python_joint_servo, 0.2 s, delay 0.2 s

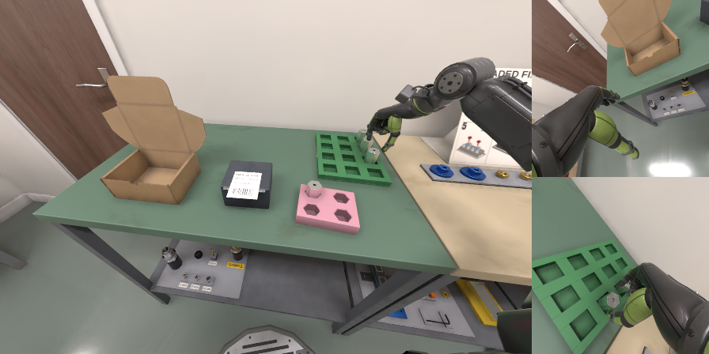R joints 97 69 -73 86 84 -77 10, 537 -419 952, -1 0 -100, 99 11 0, 34, tips 15 13 124, 15 80 125, 6 44 74, -10 40 66, -21 39 60. L joints -16 77 73 125 95 -110 24, 280 423 1004, 0 0 -100, -100 0 0, 96, tips 15 12 123, 21 -106 124, 4 -106 125, -13 -107 122, -28 -104 102. Torso joints 256. Base. Head -8 41. Camera 104 -11 1233, 74 -10 -66, -14 -99 0
right.servo_j([1.684, 1.198, -1.282, 1.492, 1.470, -1.336, 0.181])
right.gripper.move(0.034)
right.move_thumb(0.015, 0.013, 0.124)
right.move_index(0.015, 0.080, 0.125)
right.move_middle(0.006, 0.044, 0.074)
right.move_ring(-0.010, 0.040, 0.066)
right.move_little(-0.021, 0.039, 0.060)
left.servo_j([-0.276, 1.345, 1.271, 2.184, 1.655, -1.924, 0.424])
left.gripper.move(0.096)
left.move_thumb(0.015, 0.012, 0.123)
left.move_index(0.021, -0.106, 0.124)
left.move_middle(0.004, -0.106, 0.125)
left.move_ring(-0.013, -0.107, 0.122)
left.move_little(-0.028, -0.104, 0.102)
torso.move(0.256)
base.move(0.000, 0.000, 0.000)
head.move(-0.136, 0.720)

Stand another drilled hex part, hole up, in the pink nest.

right.servo_j([1.631, 1.222, -1.288, 1.512, 1.465, -1.270, 0.169])
right.move_ring(-0.010, 0.040, 0.065)
right.move_little(-0.021, 0.039, 0.059)
